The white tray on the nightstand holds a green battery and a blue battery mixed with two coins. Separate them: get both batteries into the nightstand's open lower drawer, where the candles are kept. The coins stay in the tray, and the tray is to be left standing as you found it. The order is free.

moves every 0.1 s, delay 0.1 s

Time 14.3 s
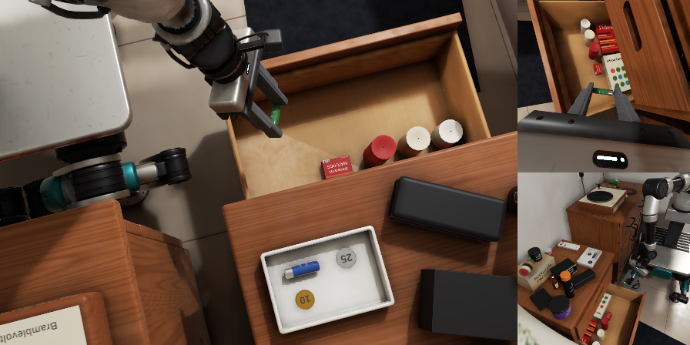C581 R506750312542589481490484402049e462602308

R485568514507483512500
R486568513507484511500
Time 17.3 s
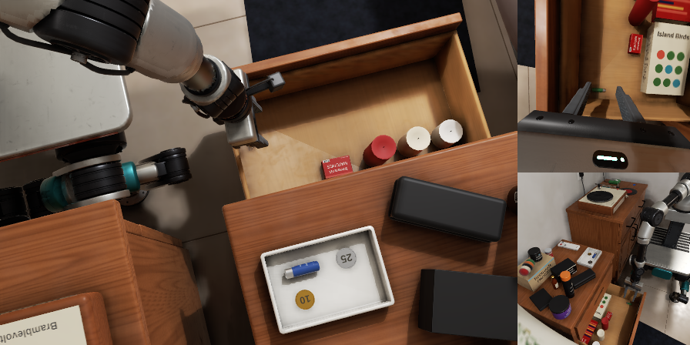C581 R501784316526596498513494401060e461631311

R512442486493520494500
R512446485493521494500
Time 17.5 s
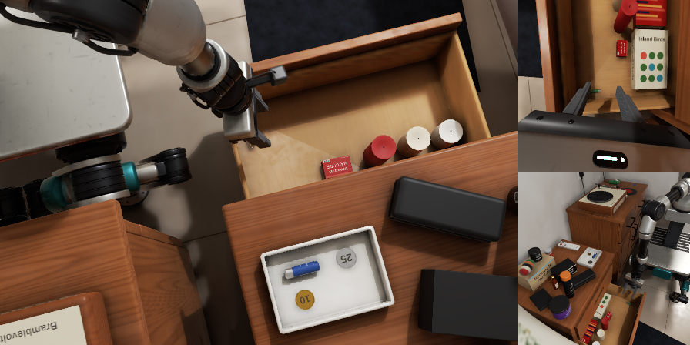C581 R503774314530595491501490400060e463620313

R512450485493521493500
R511451484492521492500
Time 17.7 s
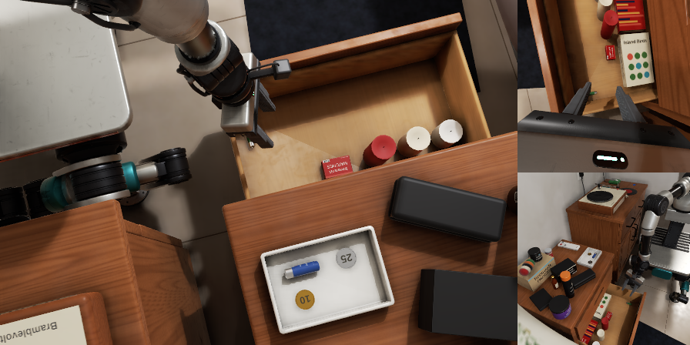C581 R505765311532593484488487402060e465612316

R510452485492521492500
R509451485492520492500
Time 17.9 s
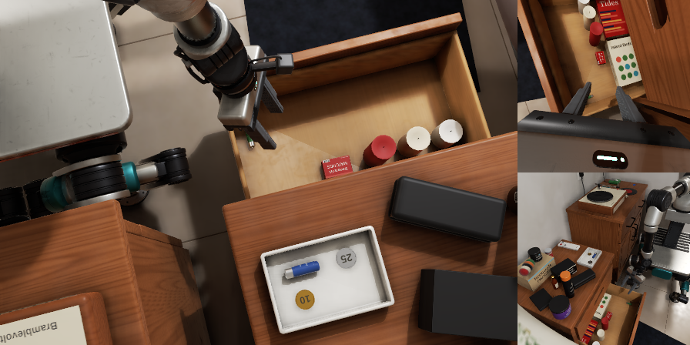C581 R507756309534591475475483405060e465606319

R508450485492520492500e500464525
R506447485492520491500e498463523
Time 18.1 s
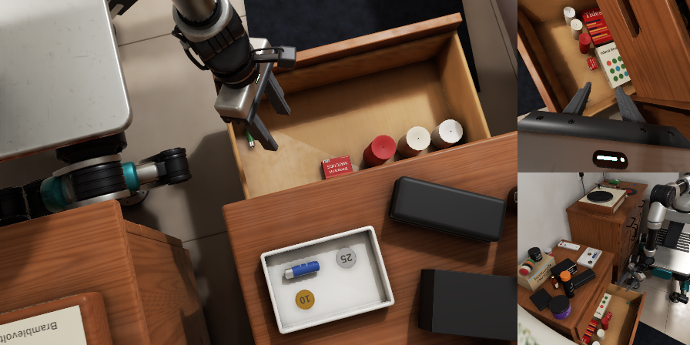C581 R508747306535588467463481409060e465599323

R505443485492519490500e496462522
R503439484492519489500e493460517
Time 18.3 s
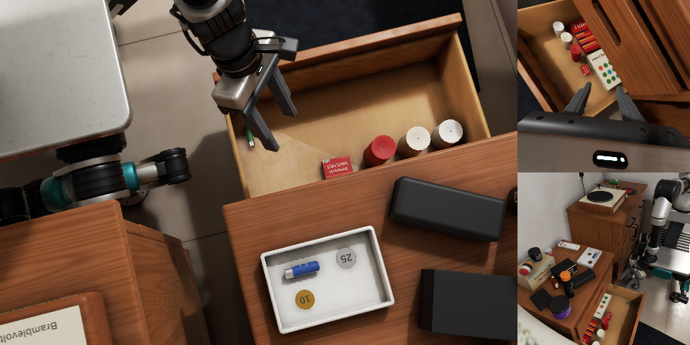C581 R509738304536584459451479415060e464592327

R501436481492518489500
R499435479492518489500
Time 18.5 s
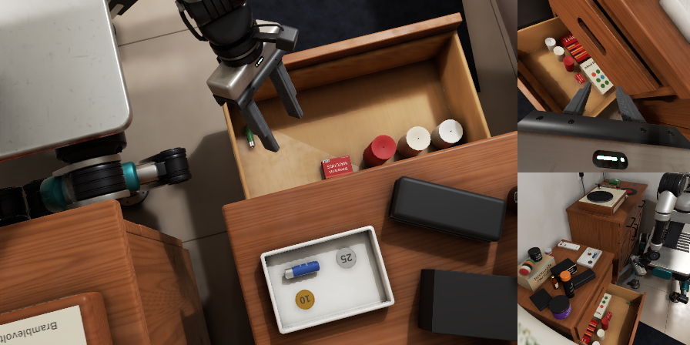C581 R510729302537580453443479420060e464589328

R499437473492518488500
R499441467493519488500
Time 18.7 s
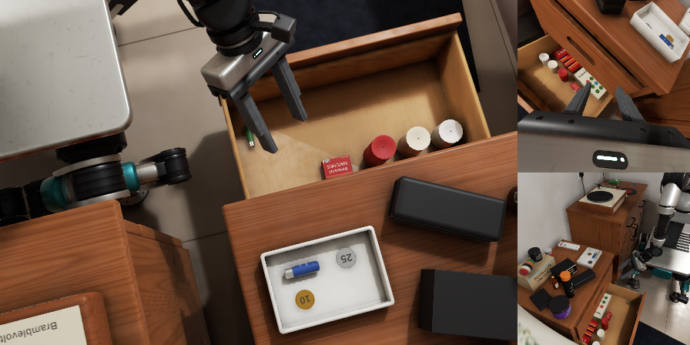C581 R509718298537576446434480428060e462581329

R499447459494519488500
R500454453495519489500
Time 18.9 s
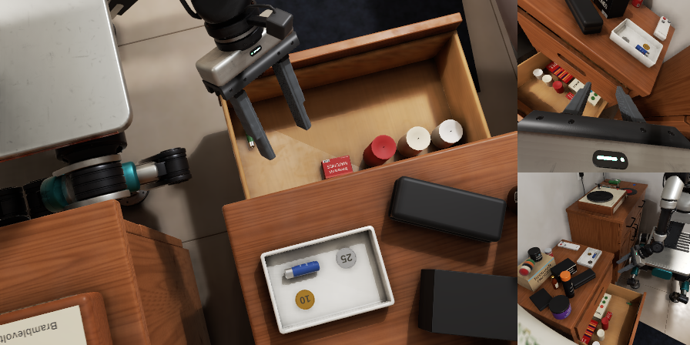C581 R509708292536571439425483437060e459575330

R501464447496520489500
R504472443497520490500
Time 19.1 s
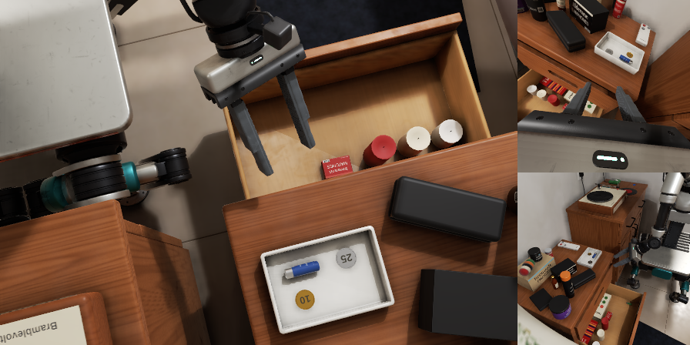C581 R509698281532566432415488449060e457569327

R504481444499519491500
R505488448499516492500
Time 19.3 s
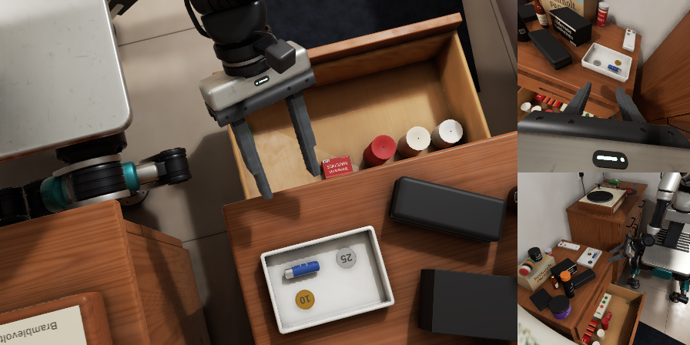C581 R510695273528564428410492457060e456568325

R504494459500513494500
R504497468500510495500
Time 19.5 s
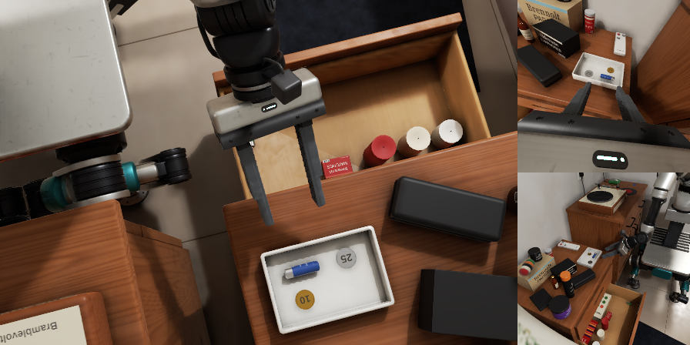C581 R511693265524562426406496466060e456569321

R502498478500507497500
R502499486500504498500
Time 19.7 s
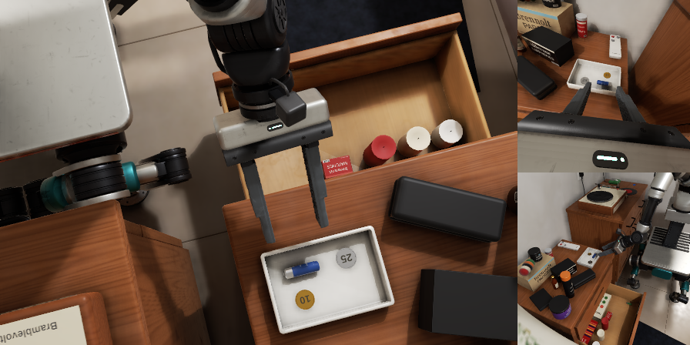C581 R511693259521562425404499472060e456570319

R501500493
R501500497
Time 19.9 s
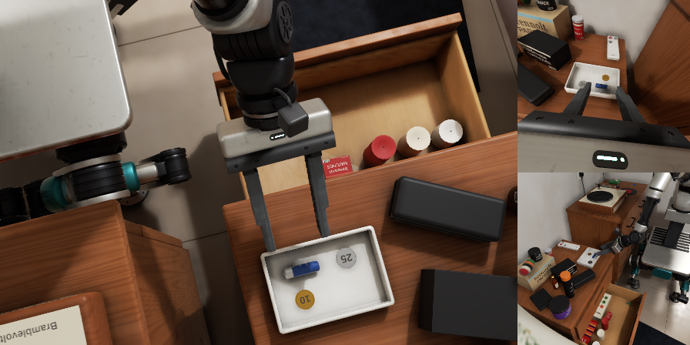C581 R512693257520562424403500474060e457571317

R500500499
hold
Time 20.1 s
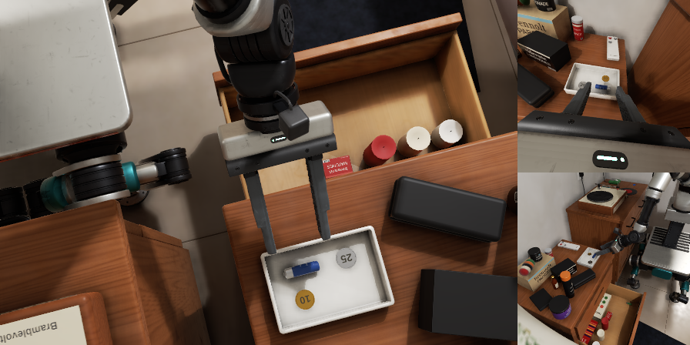C581 R512693256520562424403500474060e457571317

hold
R501502494
R503505488500500500497
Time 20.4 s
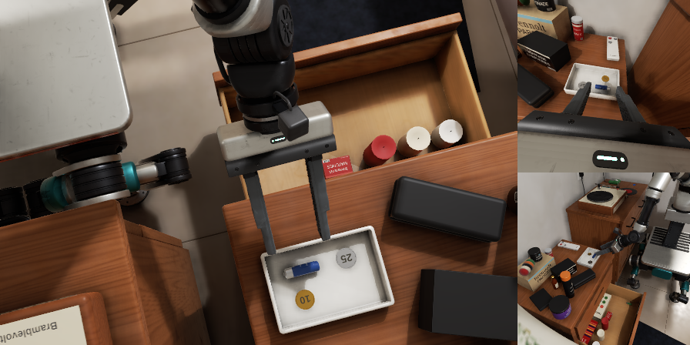C581 R512693256520562424403500474060e457571317

R504511480
R505517477
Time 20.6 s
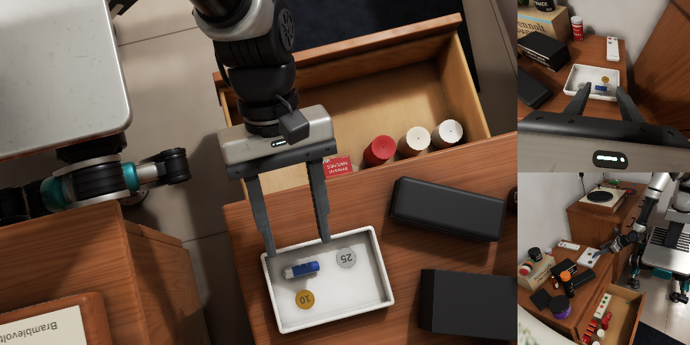C581 R512694254520562424403500474057e457573315

R505521478
R504523483
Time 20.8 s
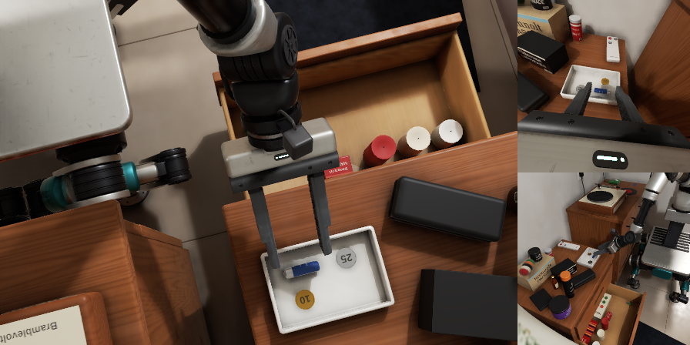C581 R513696251520562424403500474057e458575314

R502520490
R501517494
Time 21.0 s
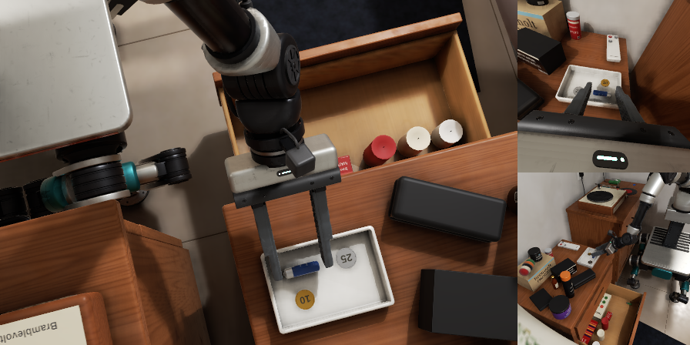C581 R514701247520562424403500474057e459580312

R501512497
R501509499
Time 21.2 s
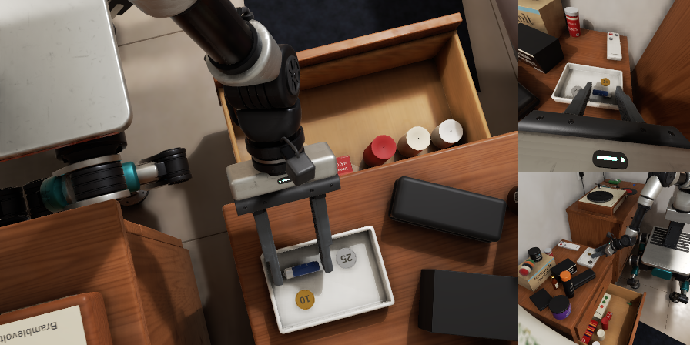C581 R514703246520562424403500474057e460582312

R500505500
hold
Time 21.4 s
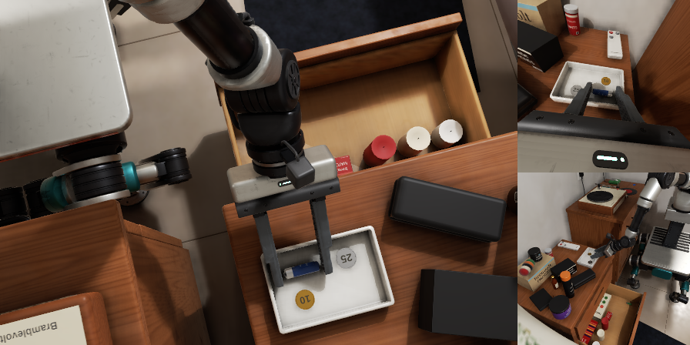C581 R514705246520562424403500474057e460584311

hold
R500500500500500499483
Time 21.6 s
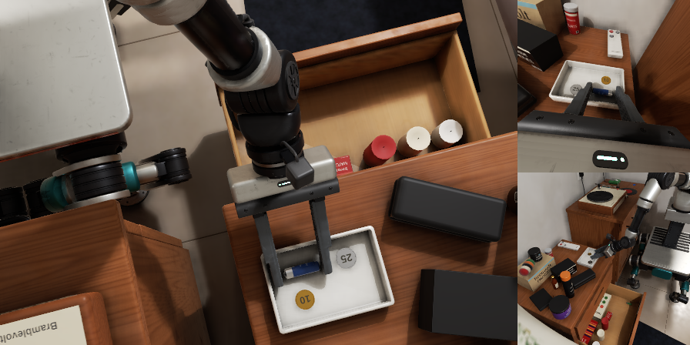C581 R514705246520562424403500474057e460584311

hold
hold
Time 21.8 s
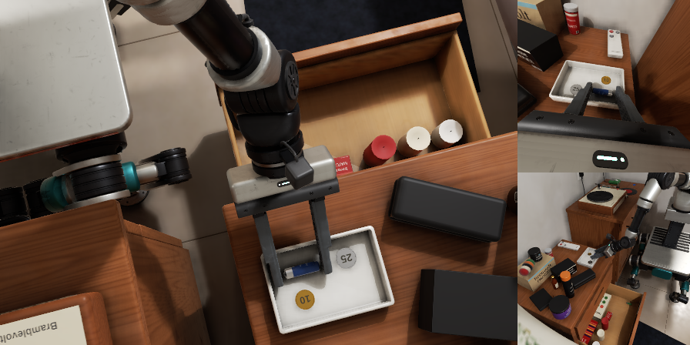C581 R514705246520562424403500474057e460584311

hold
hold
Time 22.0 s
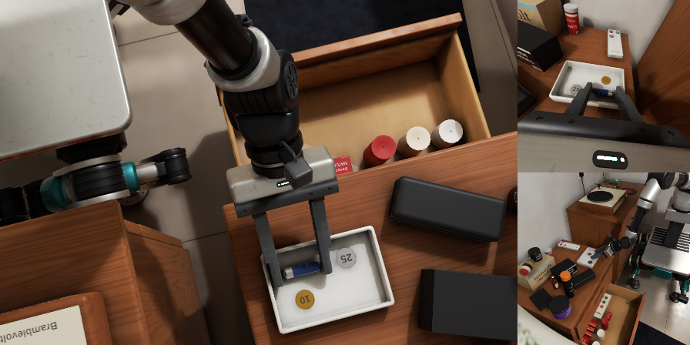C581 R514705246521562424403501474057e460584311

hold
hold
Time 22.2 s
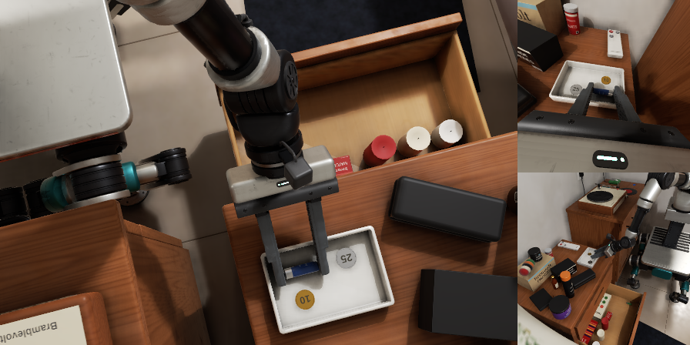C581 R514705246521562424403501474049e460584311

hold
R500499500
R500497500
R500493500
R500486500
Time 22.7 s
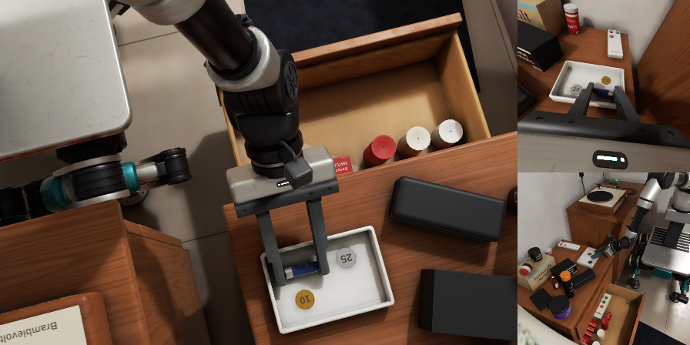C581 R514705246521562424403501474049e460583311

R500480501
R499475501
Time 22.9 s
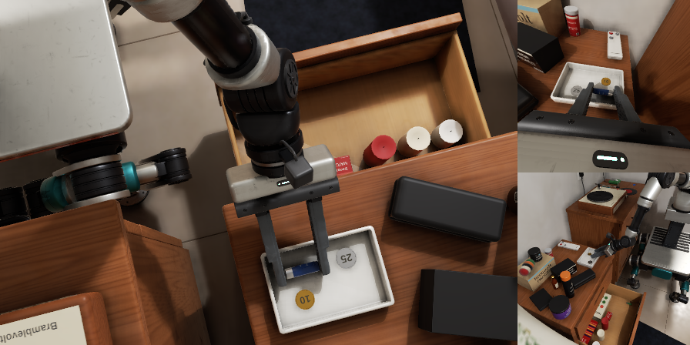C581 R514702246521562424403501474049e459580312

R500472501
R499475501
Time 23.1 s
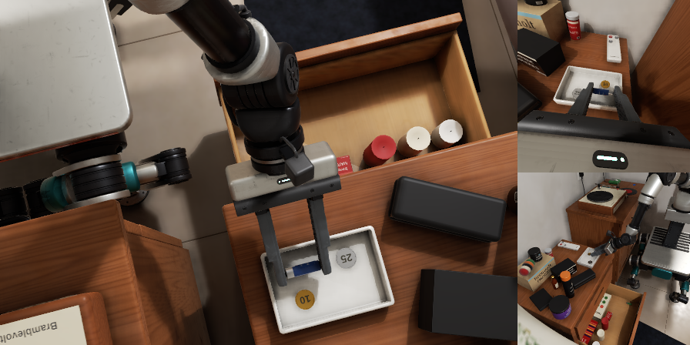C581 R514698246521562424403501474049e458576312

R500480501
R499489501
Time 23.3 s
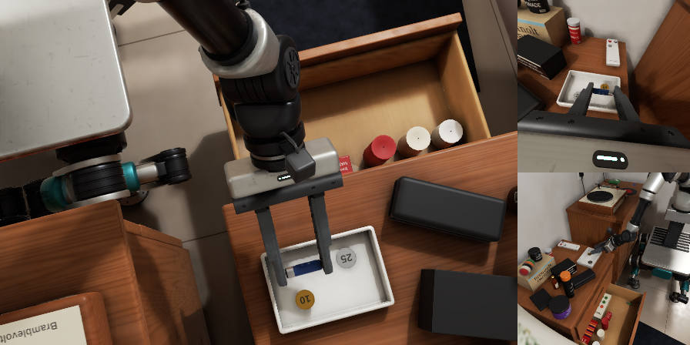C581 R514693246521562424403501474049e456573312

hold
R500499500
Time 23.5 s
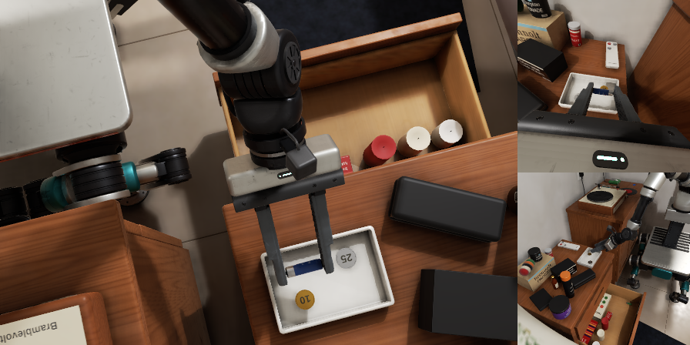C581 R514691246521562424403501474049e456572312

hold
hold
R499499508500497501500
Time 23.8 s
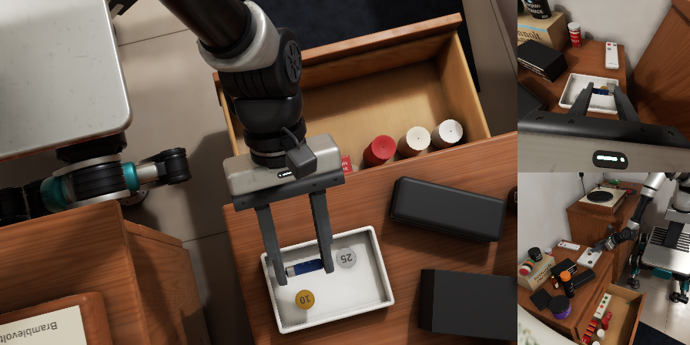C581 R514691246521562424403501474049e456572312

R498497517500494502500
R497496529500490502500
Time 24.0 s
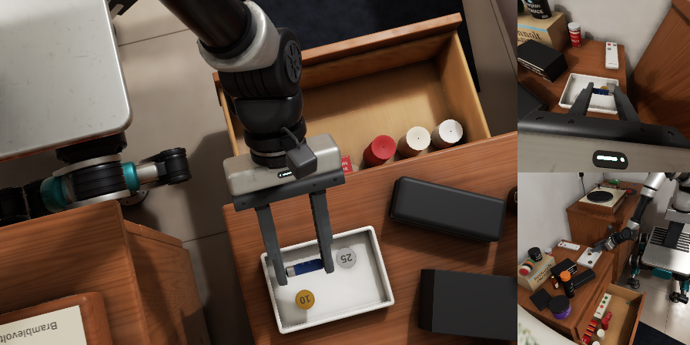C581 R514691248522562424404500473049e456571313

R497497538500488503500
R496499549501485504500
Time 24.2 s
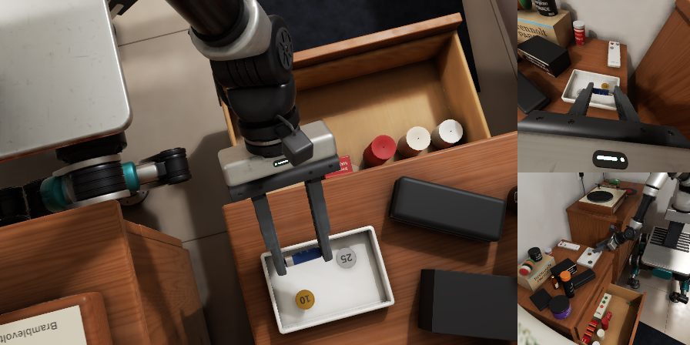C581 R513691251524562425405499469049e455569315

R495503557501482506500
R495510562502480507500
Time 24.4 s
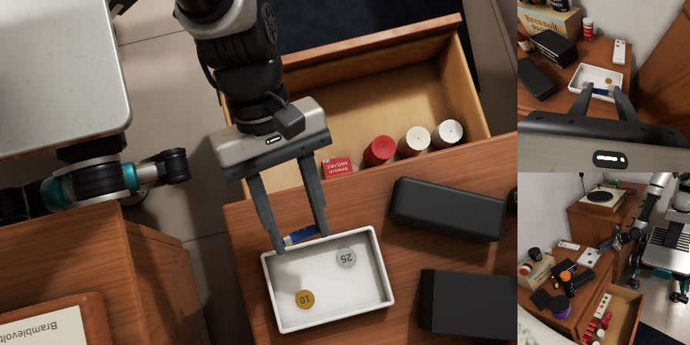C581 R513690262531563429409497458049e454565320

R495518563502479508500
R496529560502480509500
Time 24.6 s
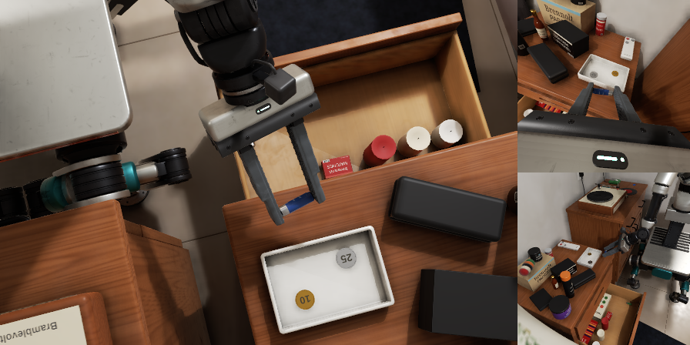C581 R512692273536565433416493447049e454564323

R496538556502480510500
R497547549503481511500
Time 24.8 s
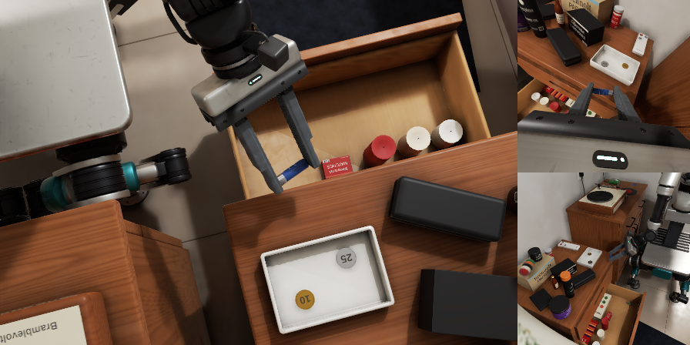C581 R511697283541568439423489437049e455566326

R497553543504481511500
R497557537504481511500
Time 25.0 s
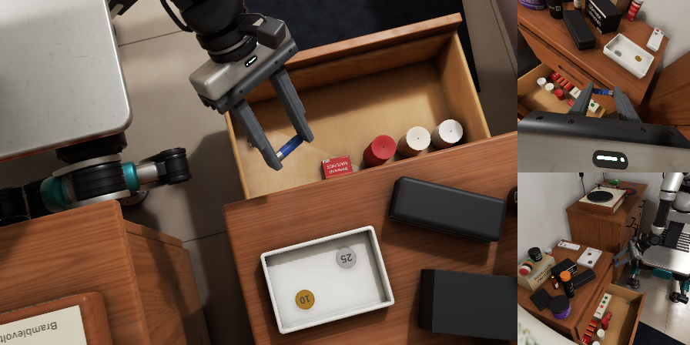C581 R510703290542571443430486430049e457568327

R497558532505480511500
R497556528506480510500
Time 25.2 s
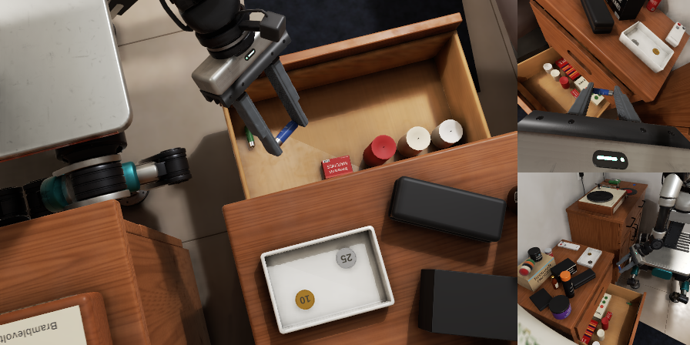C581 R510713296543575450439483423049e459574328

R496554525506480510500
R495553523506480510500
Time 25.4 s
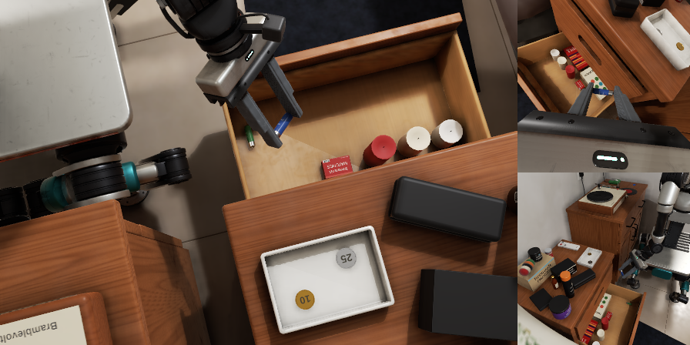C581 R509723302544579457450482415049e462581327

R495553521506480510500
R495553520507480510500
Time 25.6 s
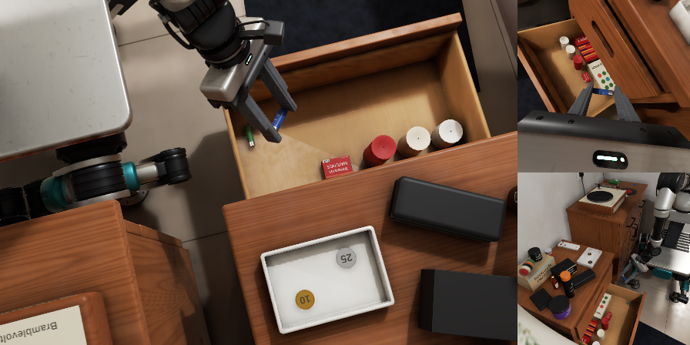C581 R508733306544583465462482409049e463587325

R495554519507480509500
R494556518507480509500
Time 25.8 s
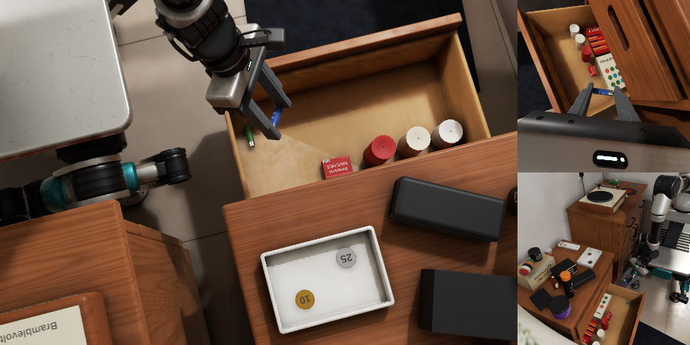C581 R507744310541588475477484404049e465597320

R494559517507481509500
R494561516507481509500
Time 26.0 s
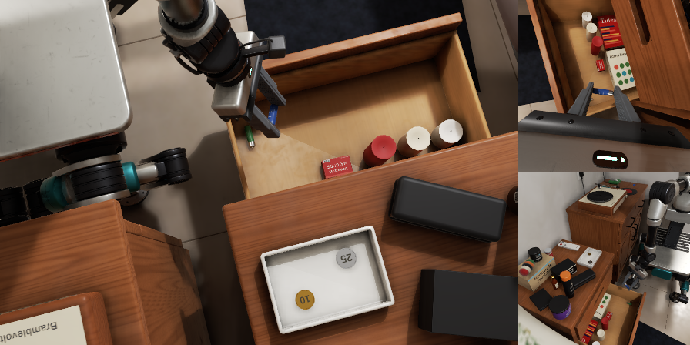C581 R507752312540590482487486402049e465601318

R494563514506482508500
R494565512506483507500
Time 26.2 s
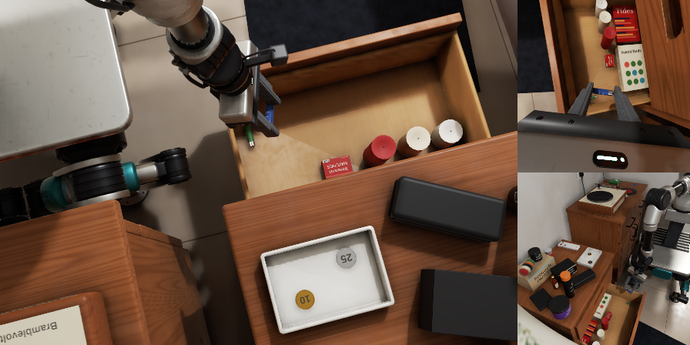C581 R505765316535593492502490400049e464615314

R495565510505486506500
R496562508504488505500
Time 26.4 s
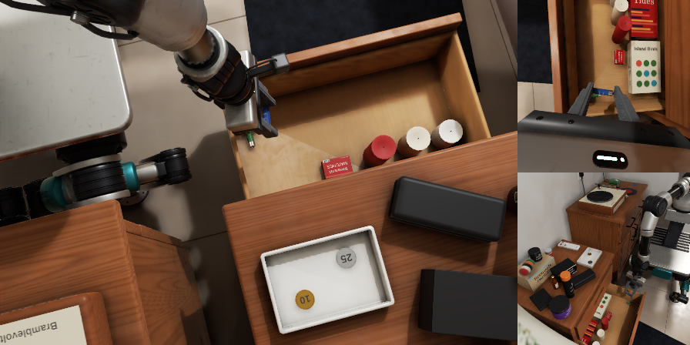C581 R505774318532595496510493401049e463621313

R496558506503491504500
R497552504503493503500
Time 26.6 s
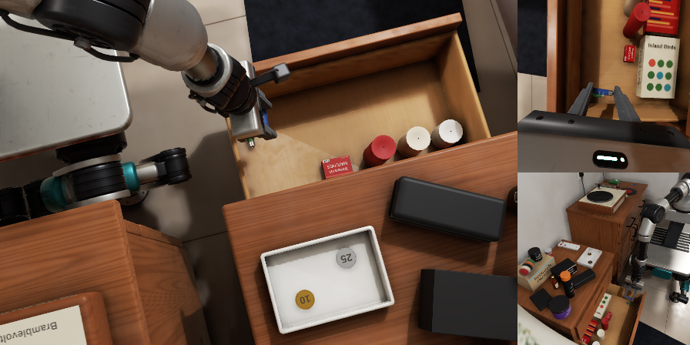C581 R504785319529596501518496402049e461632312

R498545503502495501500
R499536502501497500500
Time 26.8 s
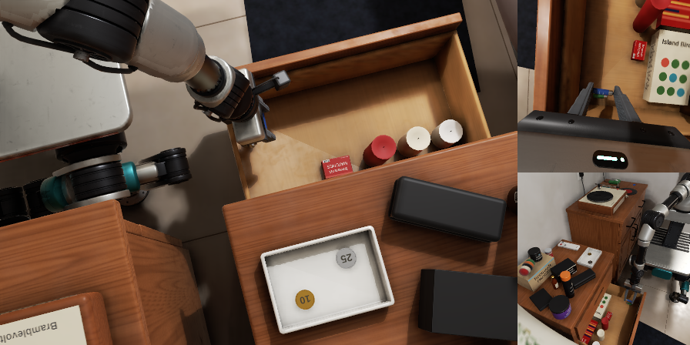C581 R503797320526596505523499403049e455648314

R499528501500498500500
R500520500
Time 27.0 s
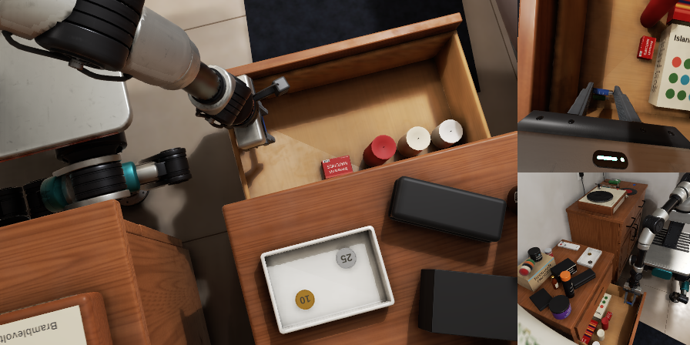C581 R503803321526596506525499403049e452654315

R500513500
hold
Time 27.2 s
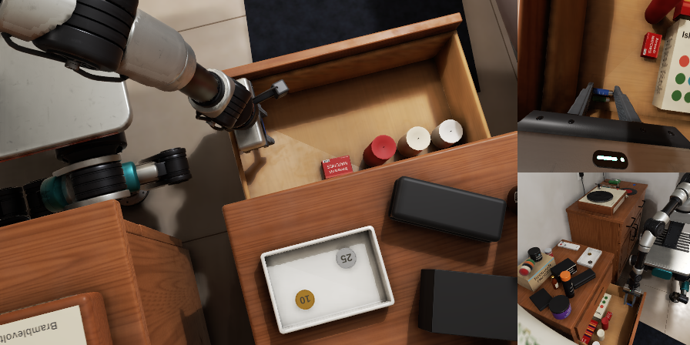C581 R503807320525597506526499403049e450658317

hold
hold
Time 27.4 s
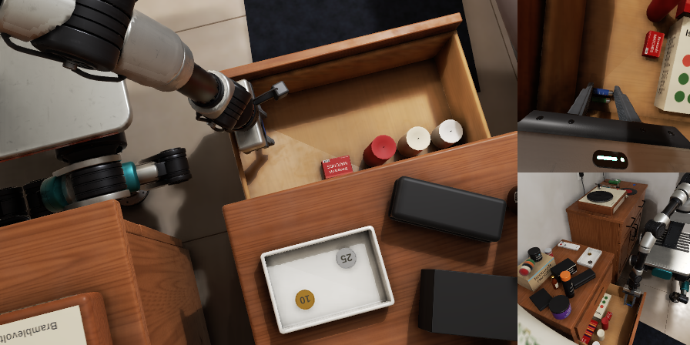C581 R503808321526596506526499403049e449658317

R500500500500500500514
R500500500500500500511
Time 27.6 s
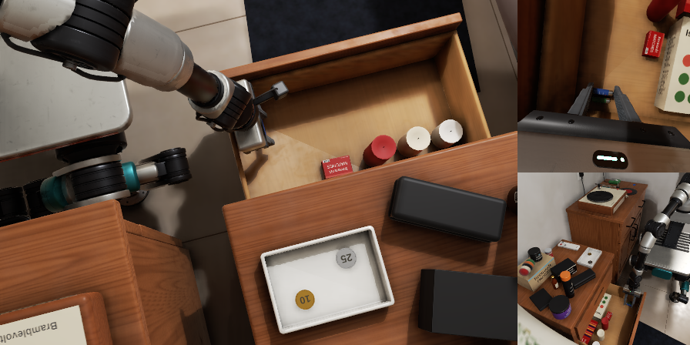C581 R503808321526596506526499403049e449658317

hold
hold
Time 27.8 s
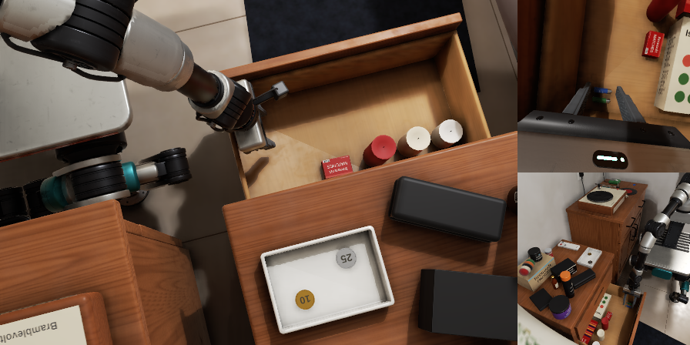C581 R503808321526596506526499403060e449658317

R500499500
R500494500
R500486500500500500503
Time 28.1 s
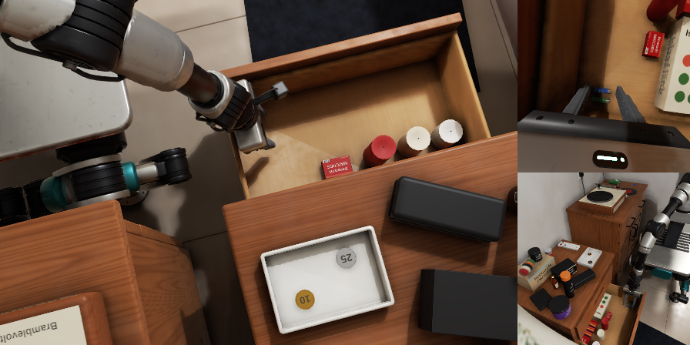C581 R503808321526596506526499403060e450658317

R501476499500501500500
R501466499500502499509
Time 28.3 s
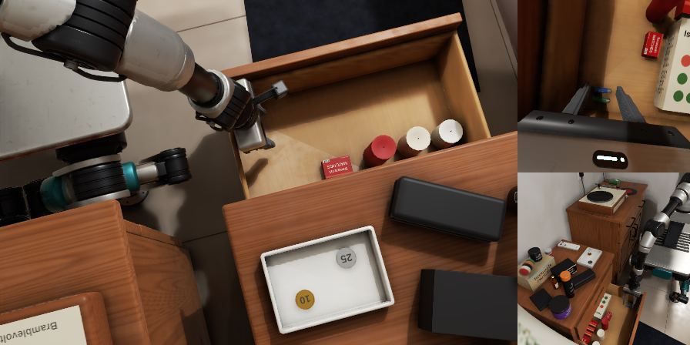C581 R503806321526596506526499403063e451656316

R502456497499503499500
R502448496499505498516
